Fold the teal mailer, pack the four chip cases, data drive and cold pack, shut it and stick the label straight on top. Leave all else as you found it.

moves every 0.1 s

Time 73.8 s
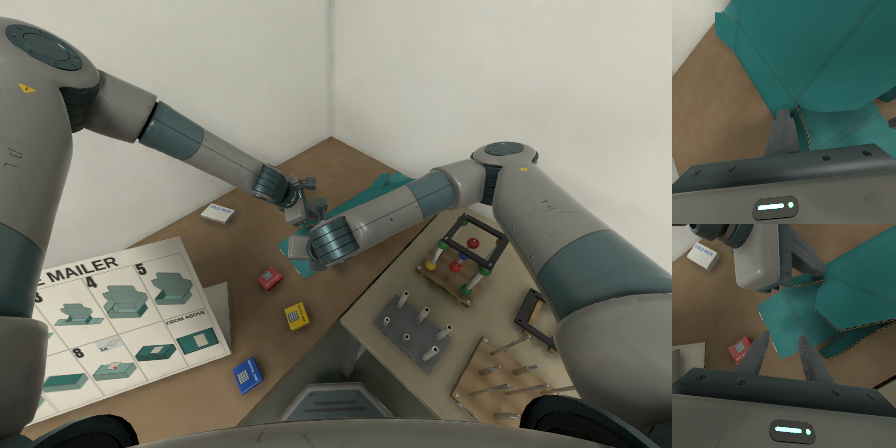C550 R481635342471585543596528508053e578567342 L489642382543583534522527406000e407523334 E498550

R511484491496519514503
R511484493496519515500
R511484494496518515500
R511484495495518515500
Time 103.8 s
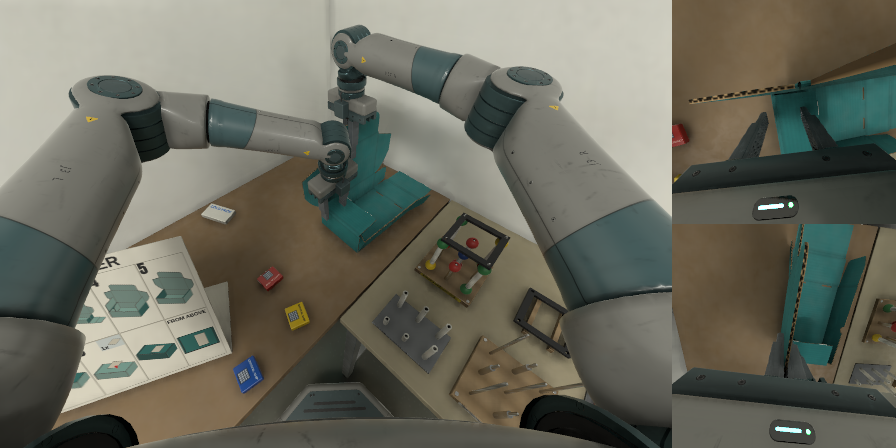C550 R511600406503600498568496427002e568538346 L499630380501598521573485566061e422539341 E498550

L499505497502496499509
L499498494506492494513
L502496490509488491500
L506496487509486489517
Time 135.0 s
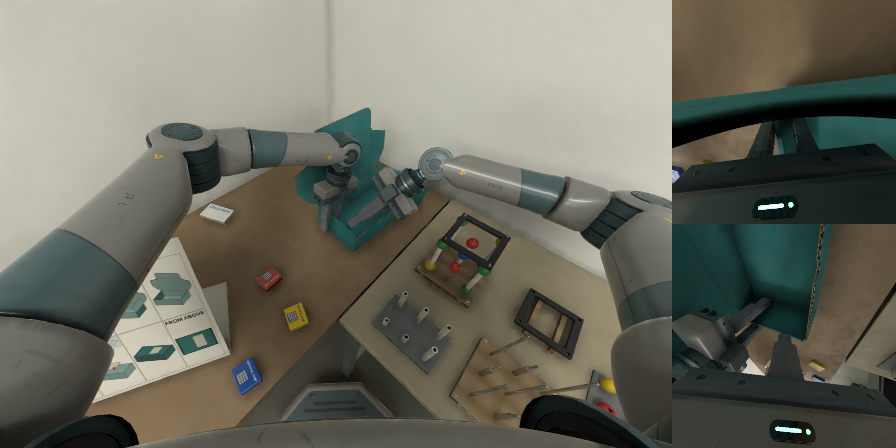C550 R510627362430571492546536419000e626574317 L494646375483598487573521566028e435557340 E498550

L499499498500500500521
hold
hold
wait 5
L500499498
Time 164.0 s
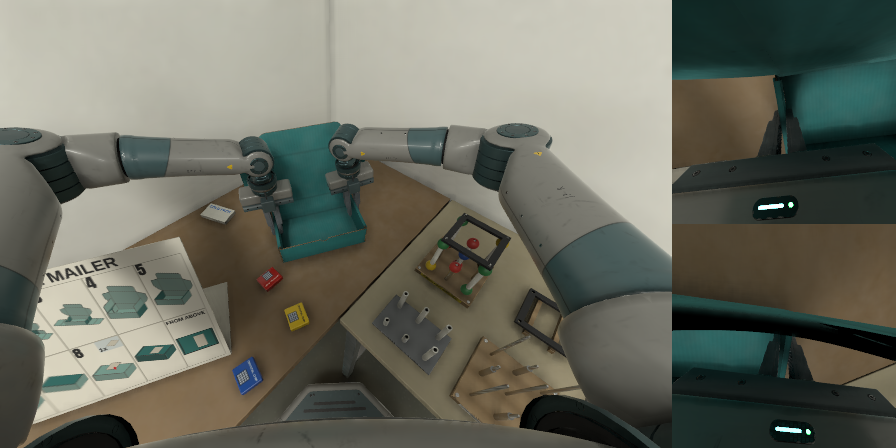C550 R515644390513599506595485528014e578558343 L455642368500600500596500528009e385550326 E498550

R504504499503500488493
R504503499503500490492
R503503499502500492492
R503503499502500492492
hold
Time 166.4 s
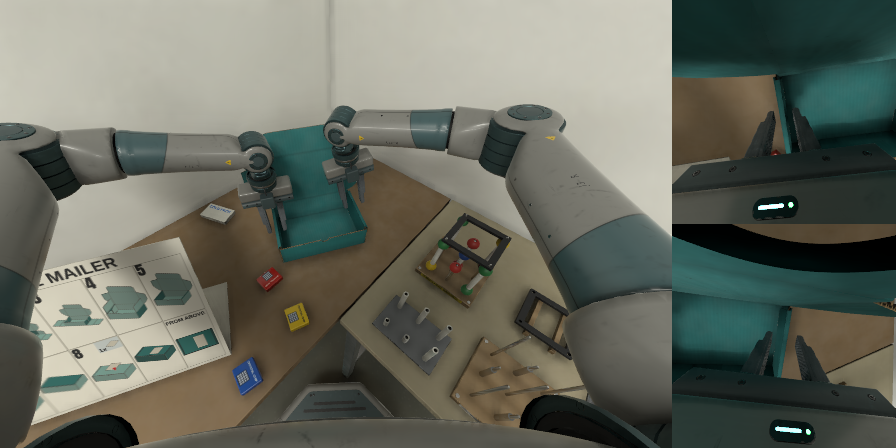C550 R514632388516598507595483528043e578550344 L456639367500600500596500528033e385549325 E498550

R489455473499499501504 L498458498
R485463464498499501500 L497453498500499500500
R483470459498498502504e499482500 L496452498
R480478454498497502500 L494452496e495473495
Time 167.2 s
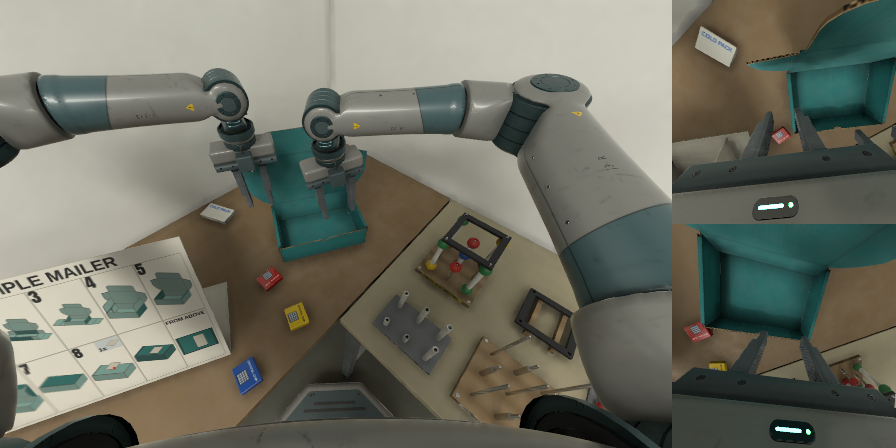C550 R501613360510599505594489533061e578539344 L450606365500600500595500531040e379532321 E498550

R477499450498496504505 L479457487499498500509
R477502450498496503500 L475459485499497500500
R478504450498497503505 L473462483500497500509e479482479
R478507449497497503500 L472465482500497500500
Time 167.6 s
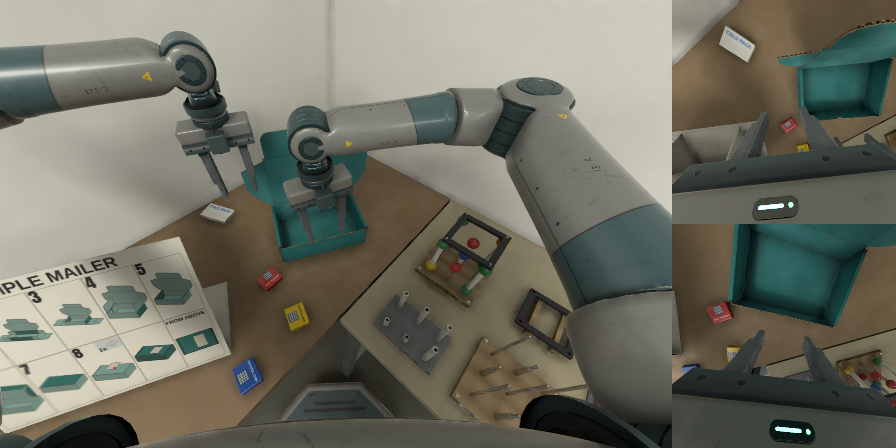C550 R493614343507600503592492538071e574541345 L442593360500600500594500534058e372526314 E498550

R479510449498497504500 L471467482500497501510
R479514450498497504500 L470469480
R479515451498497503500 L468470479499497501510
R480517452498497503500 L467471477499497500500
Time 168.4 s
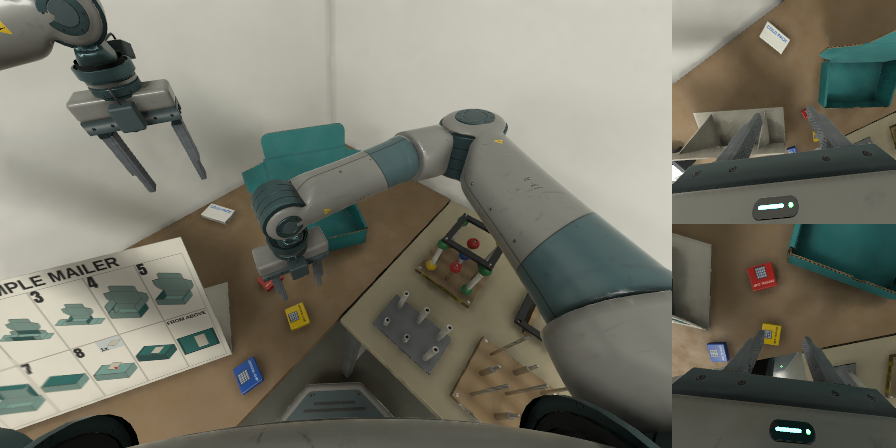C550 R480628312501600500590499543071e558553346 L419575347500600501591500540084e355520294 E498550

R487541469e476531496 L467477475499497501500
R491543478 L469476475
R496541486 L473476475500498500500
R499536493 L482482482
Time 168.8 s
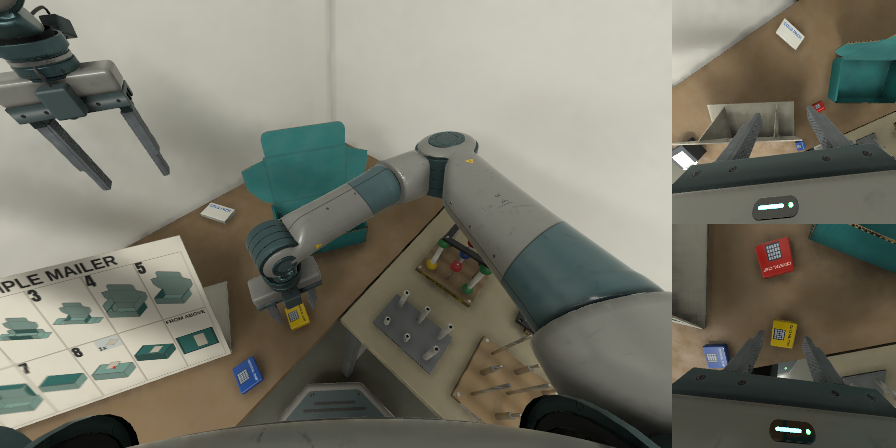C550 R477642305500600500590500543071e551562344 L408566339500600500590499543084e349519283 E498550

R501528497
R502518499
hold
hold
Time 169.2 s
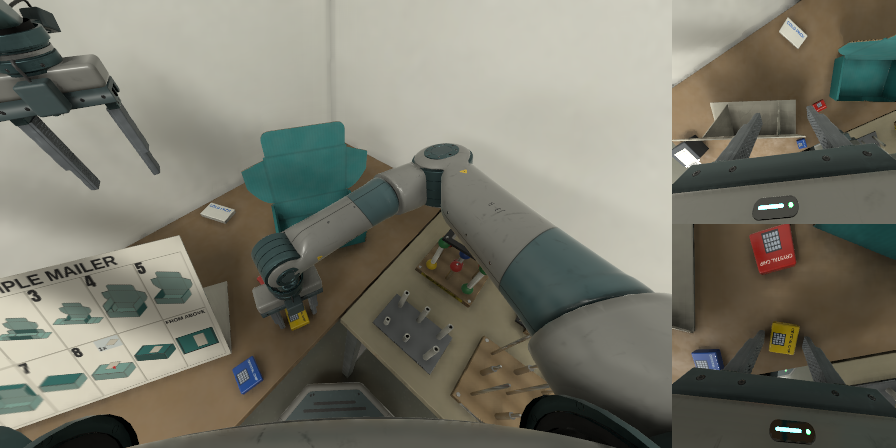C550 R477648305500600500590500543071e551568343 L407565337500600500590500543084e348519281 E498550

hold
hold
hold
hold
L503499499
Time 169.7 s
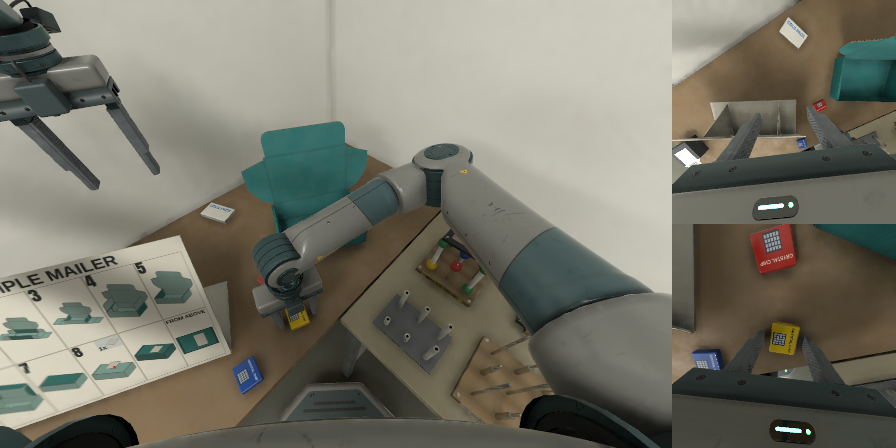C550 R477648305500600500590500543071e551568343 L407565337500600500590500543084e348519281 E498550

hold
hold
L502498499
hold
hold
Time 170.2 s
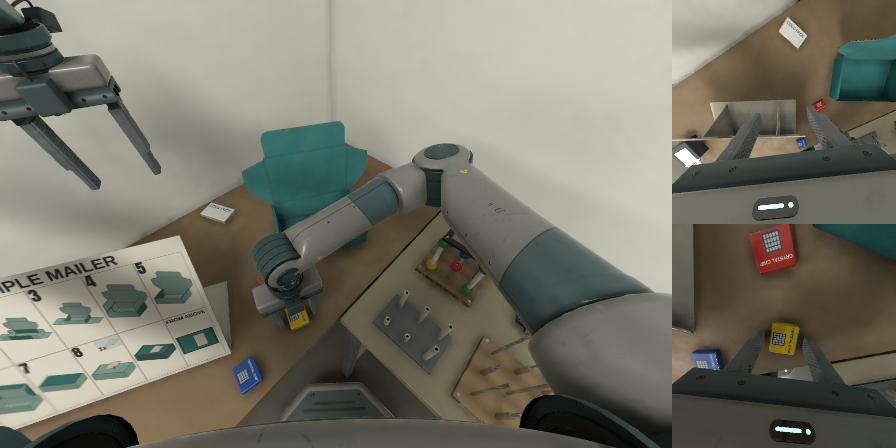C550 R477648305500600500590500543071e551568343 L407565337500600500590500543084e348519281 E498550

R501499499500499500495
hold
R500499499500500500495
hold
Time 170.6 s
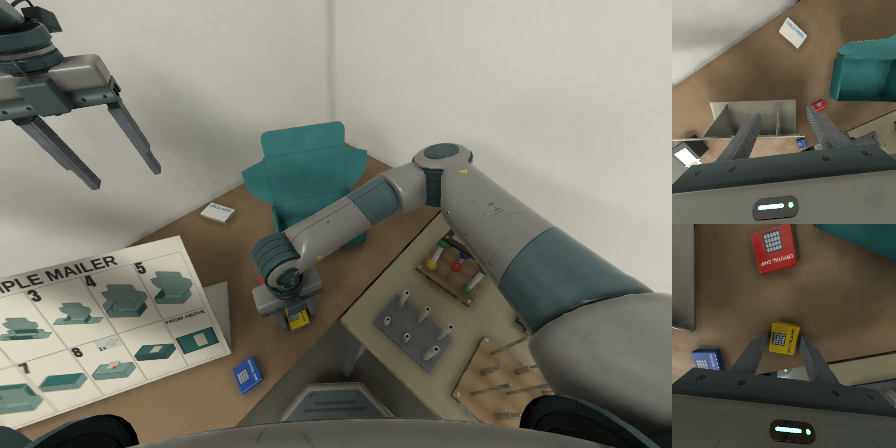C550 R477648305500600500590500543061e551567343 L407564337500600500590500543084e348519281 E498550

R501500499500500500495
hold
R501500499500500500495
R501499499
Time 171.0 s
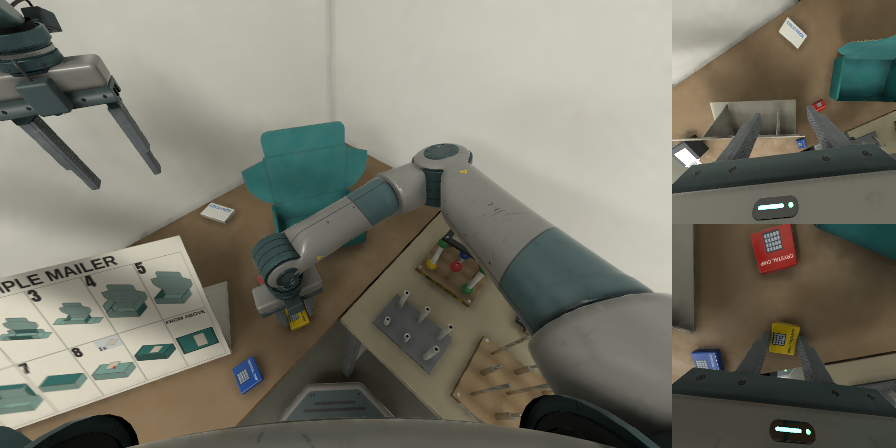C550 R477648305500600500590500543051e551568343 L407564337500600500590500543084e348519281 E498550

R501499499500500500495
hold
R501499499500500500495
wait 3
R501486500
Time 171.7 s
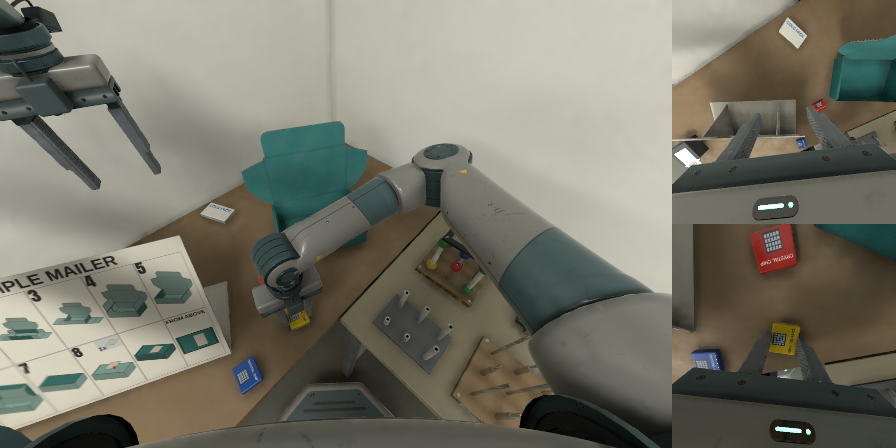C550 R477648305500600500590500543047e551568343 L407564337500600500590500543084e348519281 E498550

R501472501
R502457505
R503451509
R506450517
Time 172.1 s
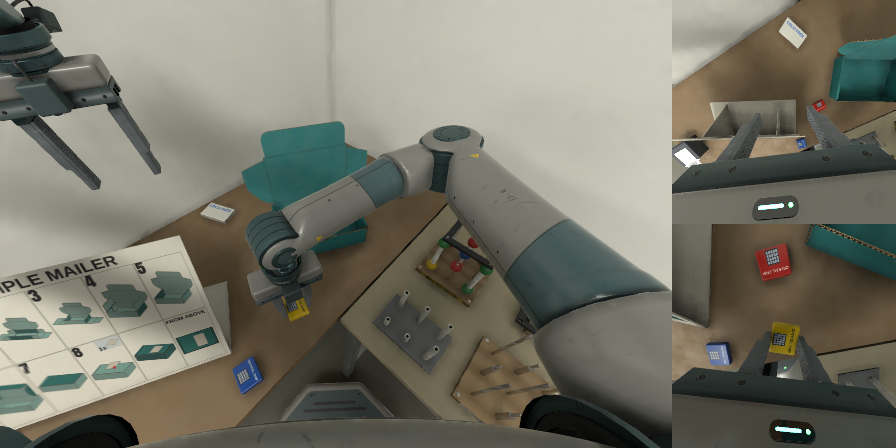C550 R477634307500600500590500543047e552560345 L407565337500600500590500543084e348519281 E498550

R509452525
R512458535500501500500
R514464542500502500500
R515471546500503500500
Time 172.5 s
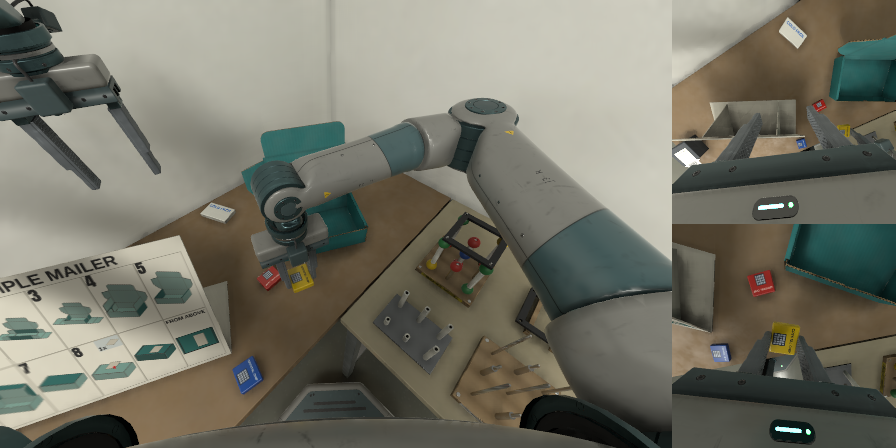C550 R481620319500600499591500542047e560549346 L407564337500600500590500543084e348519281 E498550

R516476549500504500500
R517481551501504500500
R518484552501504500500
R518488552501504500500
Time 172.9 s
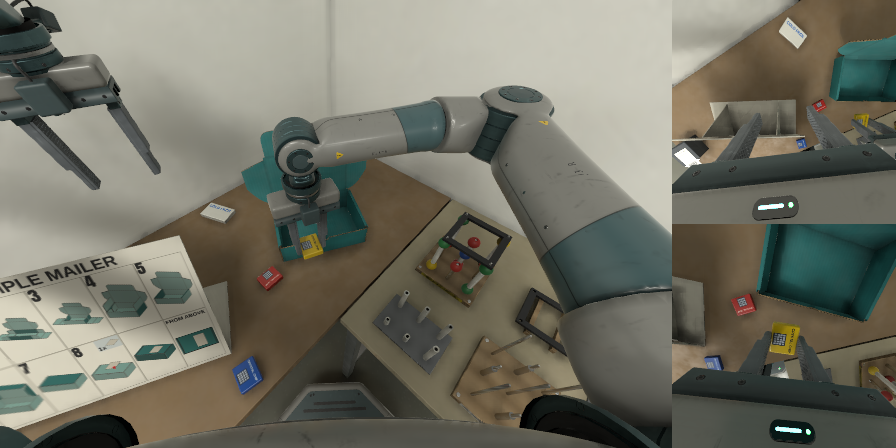C550 R486614337500600499593500538047e569544346 L407565337500600500590500543084e348519281 E498550

R518491553501504500500
R518495554501504500500
R518500554501504500500
R519504554501504500500
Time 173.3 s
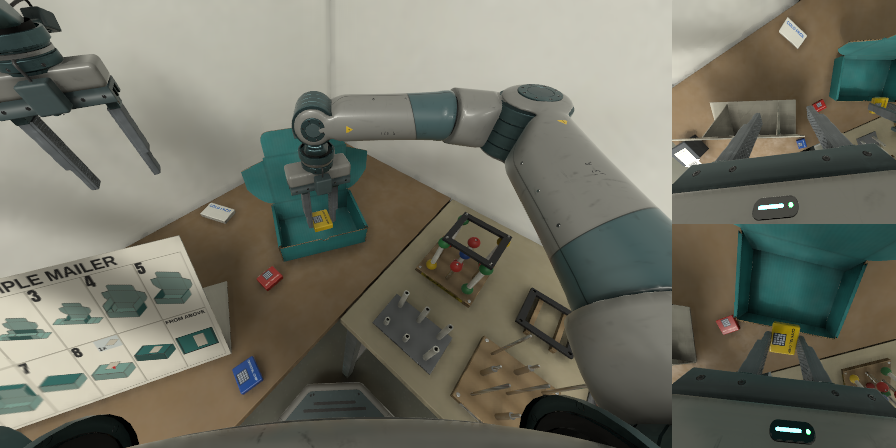C550 R492613355500600499594500534047e576543345 L407564337500600500590500543084e348519281 E498550

R519508553501504500500e507503499
R518513553501504500500
R516519551
R516528547501503500500
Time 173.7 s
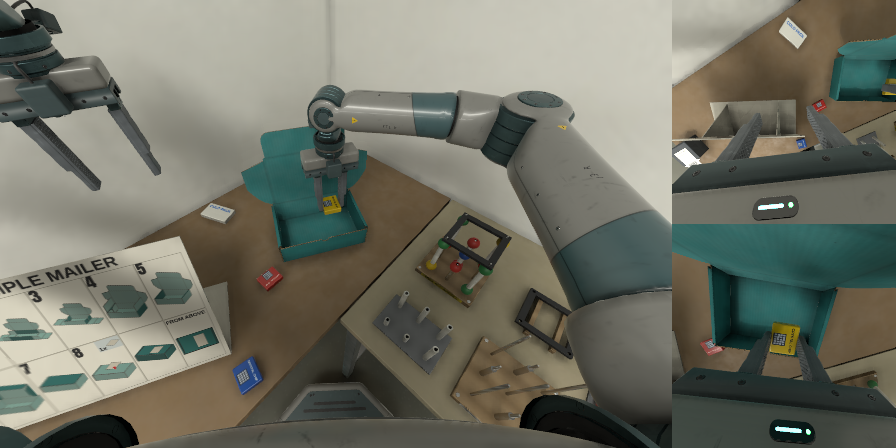C550 R497618373500600499595500530047e577545345 L407565337500600500590500543084e348519281 E498550

R515536541
R512544533
R508549524
R505549514
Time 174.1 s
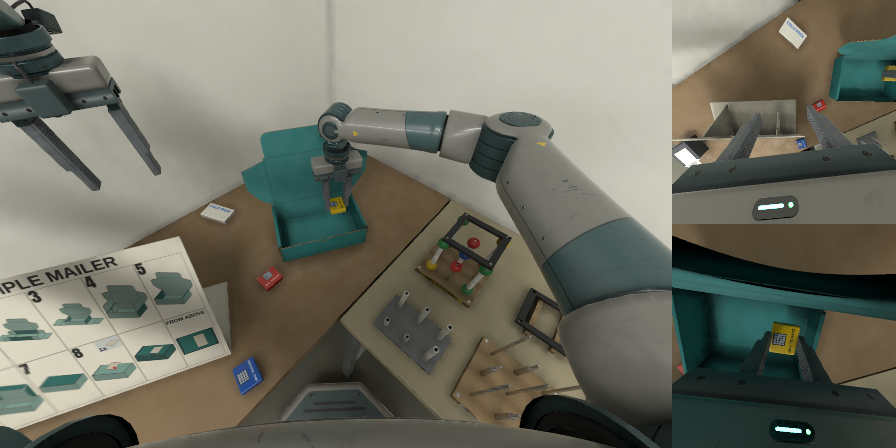C550 R501633385500600499596500528047e575553344 L407565337500600500590500543084e348519280 E498550

R503547507
R502539502
R502530500
R502518499
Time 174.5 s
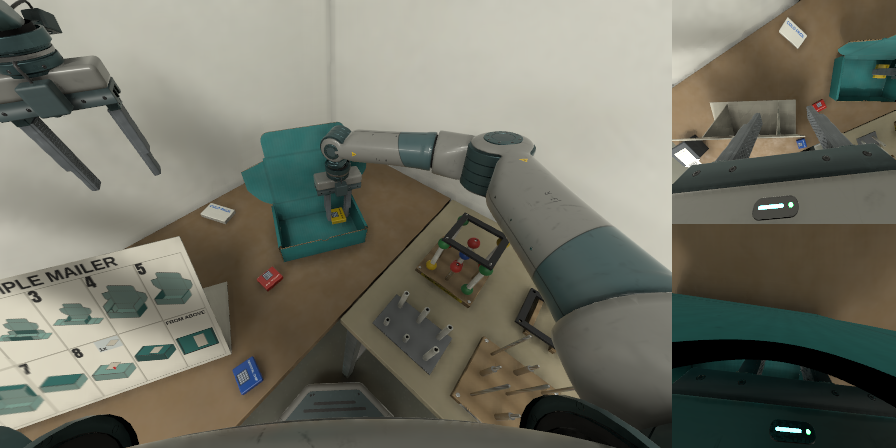C550 R502645386500600499596500528047e574562344 L407565337500600500590500543084e348519280 E498550

hold
hold
hold
R501499499500500500514
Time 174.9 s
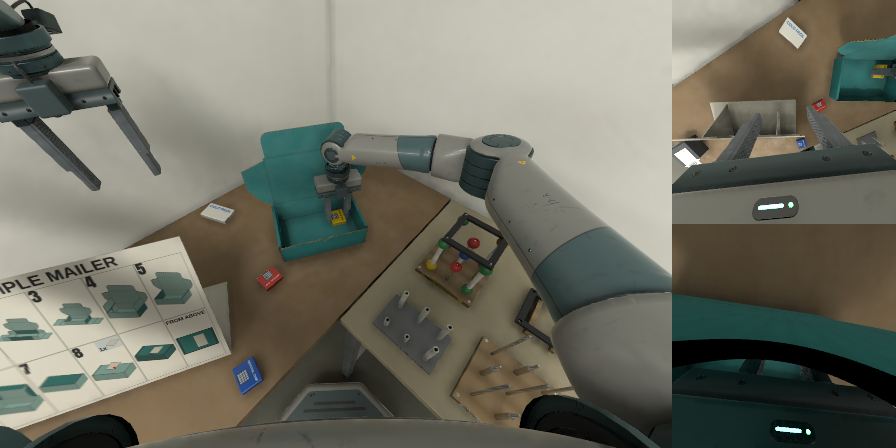C550 R502648386500600500596500528049e574563343 L407565337500600500590500543084e348519280 E498550

R501499499500500500507
R501497499500500500495
R501483498
R501467497
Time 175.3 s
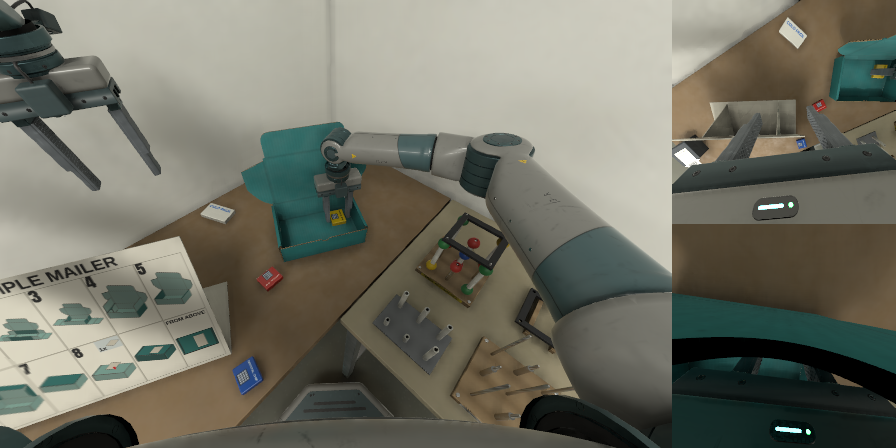C550 R502645386500600500596500528056e574562343 L407565337500600500590500543084e348519280 E498550

R498453493
R495448487
R490450477
R488454468
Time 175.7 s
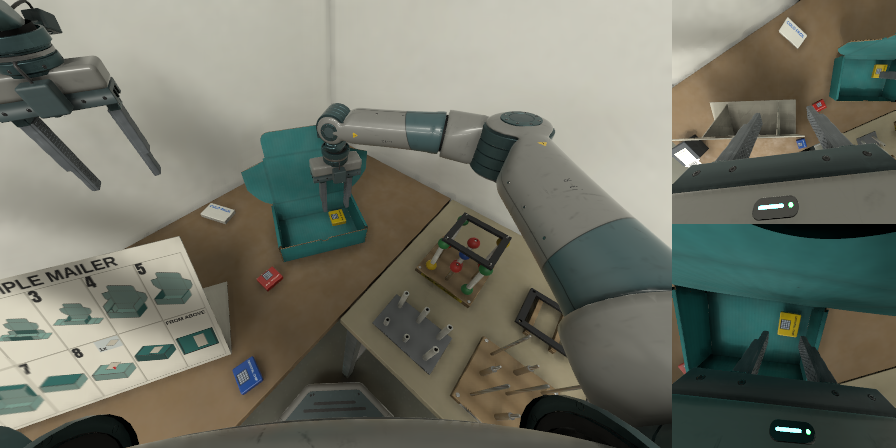C550 R499629382500600500596500528056e576553344 L407565337500600500590500543084e348519280 E498550

R485462459500499500500
R482468454499498500505
R480475450499496500500
R479480448499495500500
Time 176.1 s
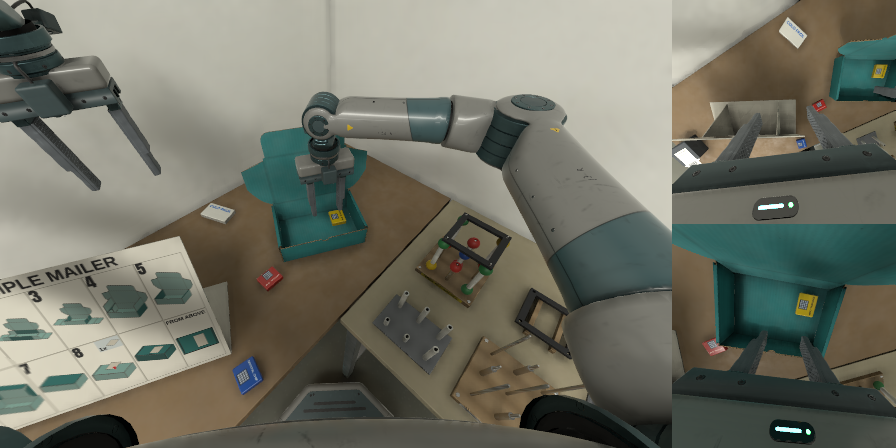C550 R493618366500600500595500531061e576547345 L407565337500600500590500543084e348519281 E498550

R478485447499495500500
R477489447499495500500
R478493446499495500500
R478495445499494500505e478496502
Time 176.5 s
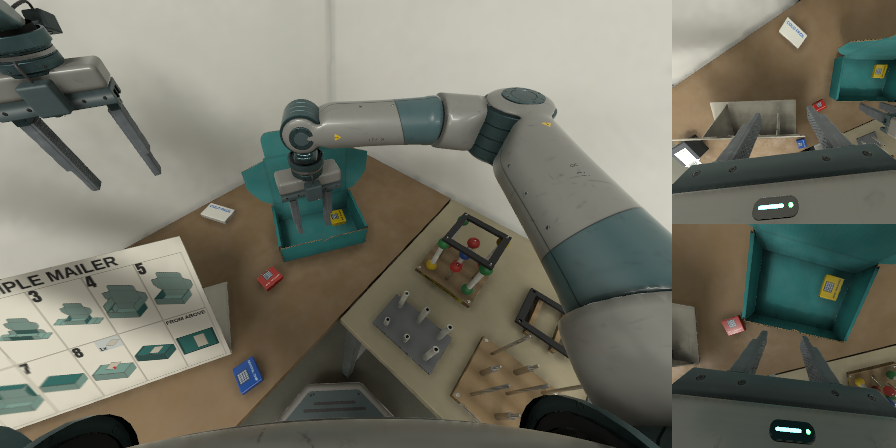C550 R485615349500600500593499537063e571545345 L407565337500600500590500543084e348519281 E498550

R478496445500494500500
R478497445500494500500
R478499445499494500500
R478501445499494501504
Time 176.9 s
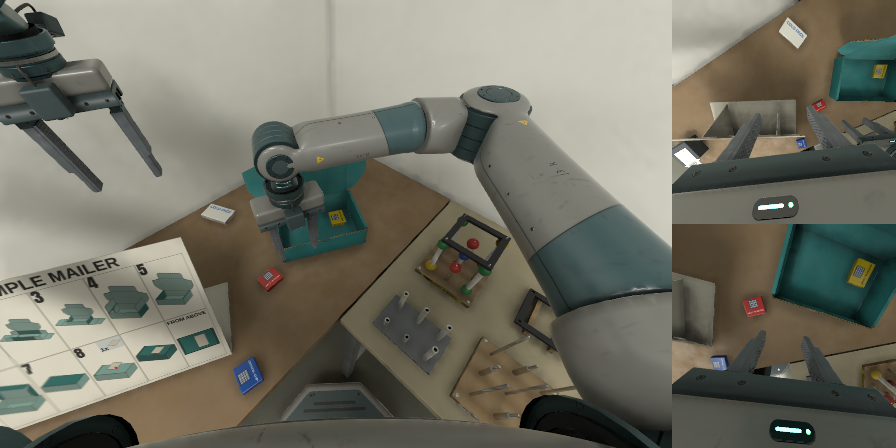C550 R478615333501600501591499542066e562544346 L407566337500600500590500543084e348520281 E498550

R478503445499495501500
R478505445499495501500
R479507446500495500500
R479509447500494500500
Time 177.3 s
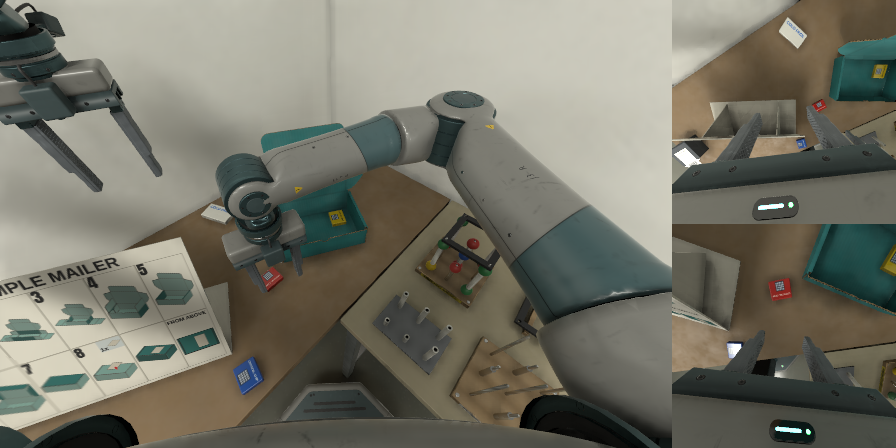C550 R470616314500600500588500548070e549546345 L407566337500600500590500543084e348519281 E498550

R480511448500494500500
R480512448499494500504
R480514448499495500500
R480517448499496500500
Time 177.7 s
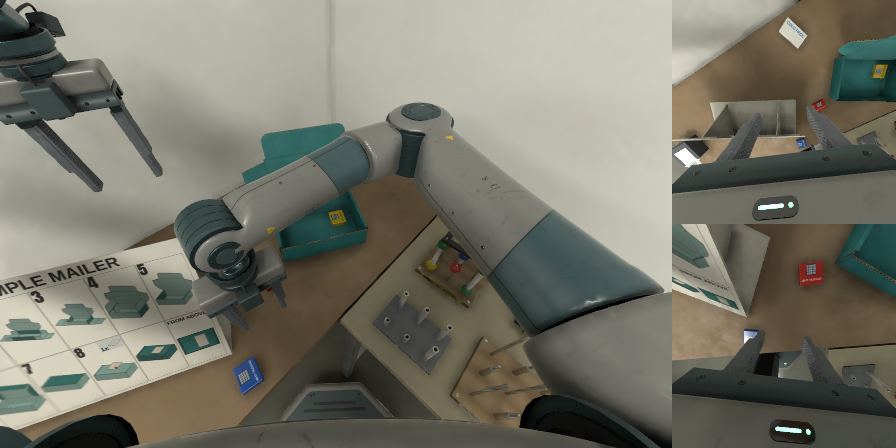C550 R462621295500600500584500554070e534549343 L407566337500600500590500543084e348519281 E498550

R480523450500496500500
R480527452500497501504
R482533457500498501497
R485538463
